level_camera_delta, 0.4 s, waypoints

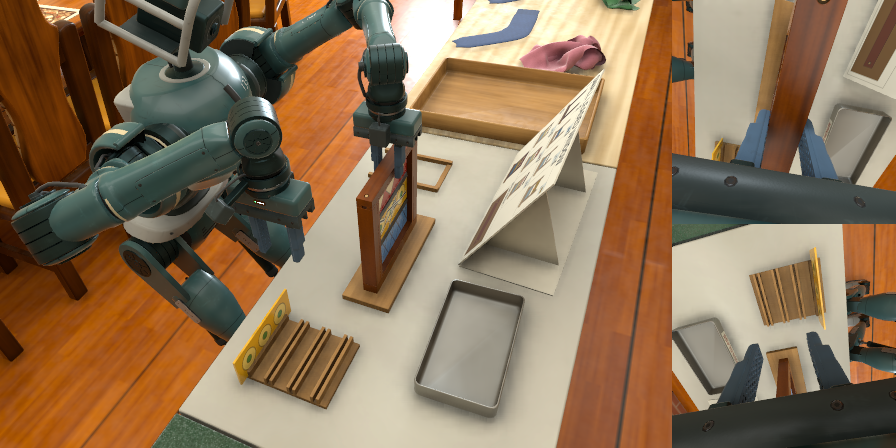R -133 591 606, 1 100 -1, -90 1 43, 47. L 41 646 853, 0 100 0, 90 0 -43, 30. Base. Camera 887, -6 67 74, 100 9 0

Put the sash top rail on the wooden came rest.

R501500501500500500500 L501486500500500500470 B500499500
